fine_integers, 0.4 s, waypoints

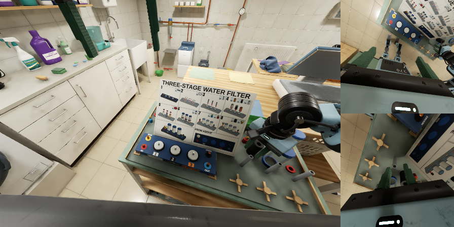R 372 -299 993, 0 1 -100, 85 52 0, 33. L 380 103 1335, -4 -8 -100, 12 -99 7, 110. Base. Head 3 45. Camera 150 4 1395, 71 4 -71, 5 -100 0
37160,-29855,99349,-15368,-27315,-93,3332,38015,10268,133498,30580,1760,-753,11000,0,0,0,523,7844

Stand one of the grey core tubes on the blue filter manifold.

36561,-30910,96665,-15459,-27339,4,3332,38040,10326,133516,30582,1763,-757,11000,-22,-7,-5,520,7842
